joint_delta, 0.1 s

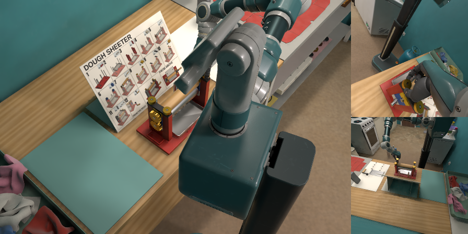R joints 28 102 -64 92 136 -75 -130, 257 -477 197, -1 0 -100, -24 97 0, 13, tips 11 26 124, 19 63 125, 6 44 69, -10 42 61, -22 41 55. Torso joints 843. Base. Camera -39 460 1220, 25 -55 -80, -91 -41 0

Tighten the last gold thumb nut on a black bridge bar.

R500501500500500500500487t505505499i497497499m500500500r500500500l500500500
